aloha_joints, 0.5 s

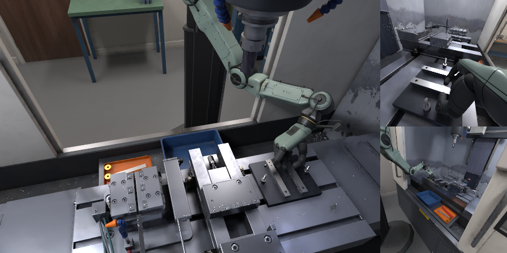R joints -67 43 63 -48 -101 119, 509 558 977, 40 25 -88, 57 -82 2, 13, tips 22 34 129, 23 79 130, 8 53 82, -13 51 73. Torso joints 669. Base. Camera 1119 414 1730, -64 -26 -73, -39 92 2
[-1.166, 0.745, 1.101, -0.830, -1.764, 2.083, 0.11, 0.022, 0.034, 0.129, 0.023, 0.079, 0.130, 0.008, 0.053, 0.082, -0.013, 0.051, 0.073, 0.669, 0.000, 0.000, 0.000]

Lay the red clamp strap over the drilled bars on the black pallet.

[-1.166, 0.757, 1.135, -0.838, -1.796, 2.048, 0.11, 0.022, 0.033, 0.129, 0.023, 0.079, 0.130, 0.008, 0.053, 0.089, -0.013, 0.048, 0.080, 0.669, 0.000, 0.000, 0.000]
